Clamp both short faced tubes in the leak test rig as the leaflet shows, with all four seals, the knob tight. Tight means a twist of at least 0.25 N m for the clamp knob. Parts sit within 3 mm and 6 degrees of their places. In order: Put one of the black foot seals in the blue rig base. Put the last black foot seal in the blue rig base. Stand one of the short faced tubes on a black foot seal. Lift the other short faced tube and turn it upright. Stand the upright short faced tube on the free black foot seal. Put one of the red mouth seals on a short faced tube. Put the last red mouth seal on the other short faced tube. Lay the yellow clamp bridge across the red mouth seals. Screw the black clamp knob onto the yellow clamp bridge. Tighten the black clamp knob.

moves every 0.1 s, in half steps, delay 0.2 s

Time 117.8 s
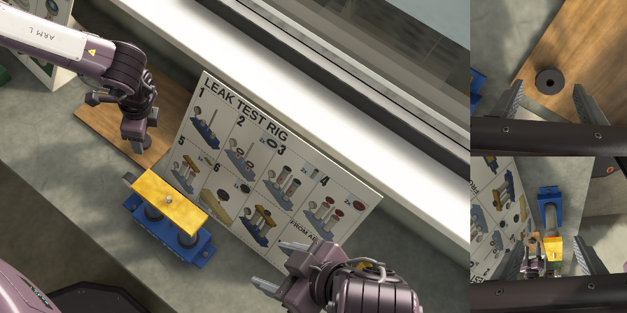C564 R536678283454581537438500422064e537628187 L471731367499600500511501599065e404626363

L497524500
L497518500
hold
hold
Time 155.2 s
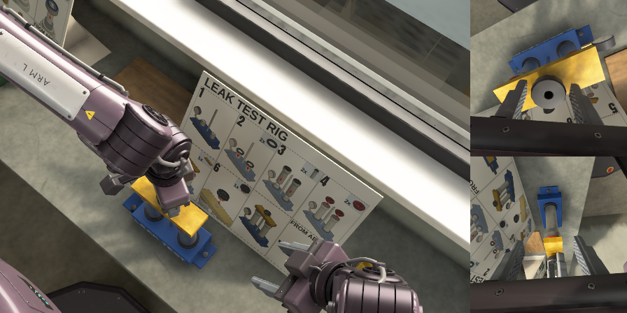C564 R536678283454581537438500422064e537628187 L491694316499600500461500592055e423606343

L497498500500500500460
L497500500500500500460
L496500499500500497460
L497500500501500499490
L496500499500500500490
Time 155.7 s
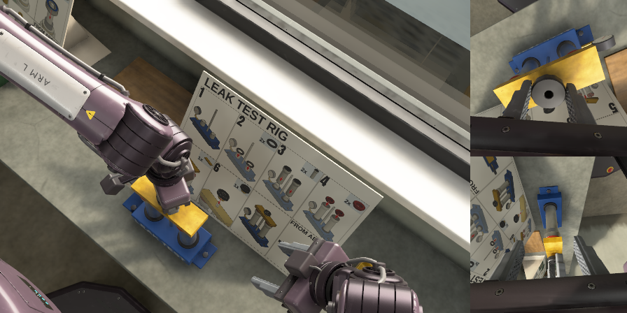C564 R536678283454581537438500422064e537628187 L491694316499600500461500592044e423606343

L496500499500500500490
hold
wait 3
L496500499500520500500
L496500499500544500500
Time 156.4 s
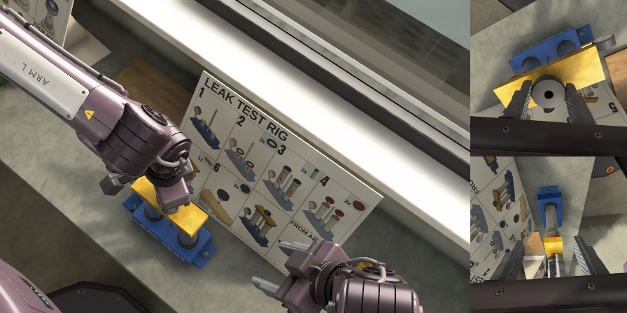C564 R536678283454581537438500422064e537628187 L491694316500600500461500592043e423606344

L497500500500568500500e501484484
L497500500500586500500
L497500500500592500500
L497500500500594500500e500478477
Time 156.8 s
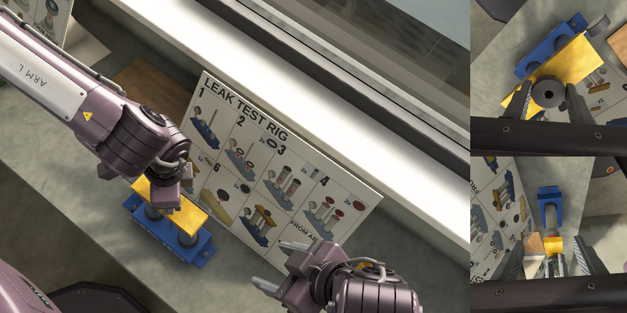C564 R536678283454581537438500422064e537628187 L491694316500600500499500600043e423604342

L497500500500594500500
L497500500500594500500
L497500500500596500500e501480476
L497500500500594500500
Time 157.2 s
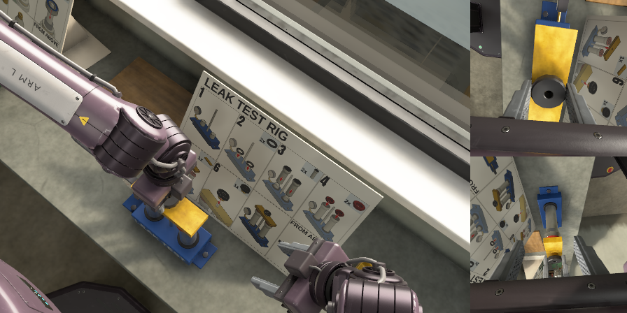C564 R536678283454581537438500422064e537628187 L492694316500600500565500576043e422599338

L496500499500594500500
L496500499500594500500e501480470
L496500499500594500500
L496502499500594500500
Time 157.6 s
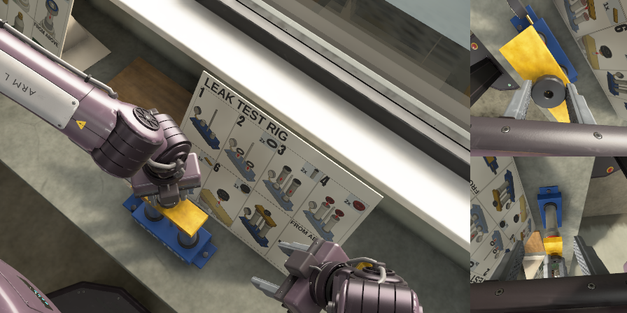C564 R536678283454581537438500422064e537628187 L492694316500600500599500514043e421595334

L496500499500594500500
L496500499500594500500e503482466
L496500499500596500500
L496500499501596499500
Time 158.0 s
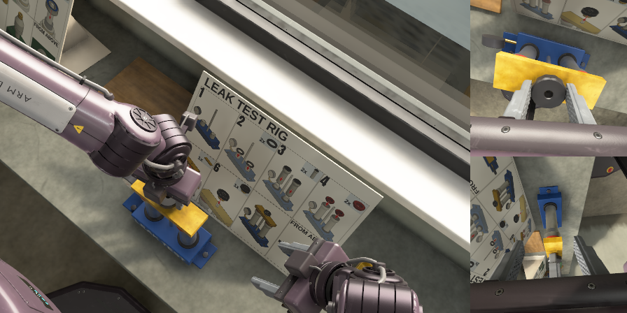C564 R536678283454581537438500422064e537628187 L491694316500600500584500446043e420590328

L496500499501594499500
L496500499500594500500e504498490
L496500499500594500500e506504503
L496498499500594500500e504504504
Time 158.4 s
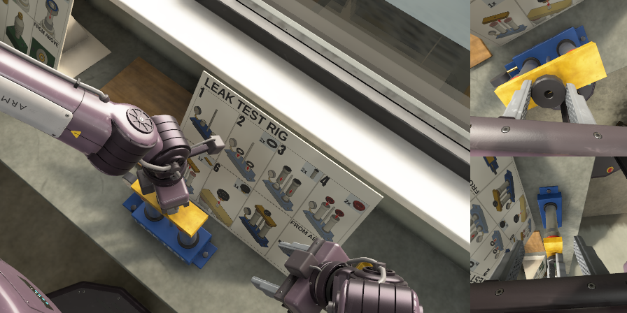C564 R536678283454581537438500422064e537628187 L491694316500600500527500404043e419587321

L496498499500594500500e504504501
L496498499500594500500e506504500
L496500499500594500500e506502500
L496500499500596500500e507500496
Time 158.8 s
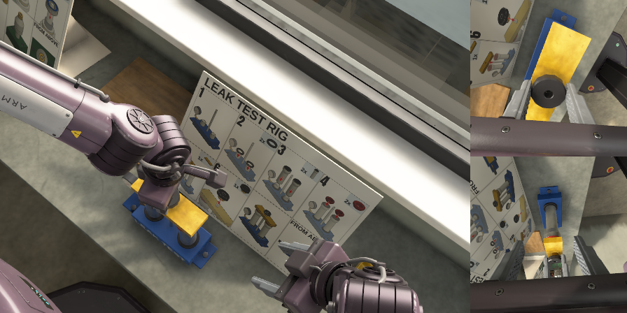C564 R536678283454581537438500422064e537628187 L491694316500600500457500410043e419587321

L496500499500596500500e507502499
L496500499500594500500e506506503
L496500499500594500500e504504499
L496500499500594500500e506504500
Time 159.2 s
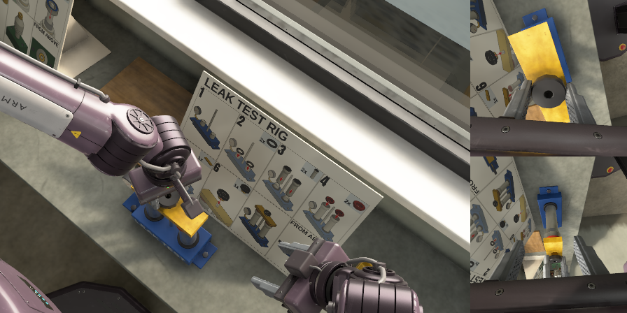C564 R536678283454581537438500422064e537628187 L491694316500600500408500461043e420586321

L496502499500594500500
L496502499500592500500
L496502499500576500500
L496500499500554500500
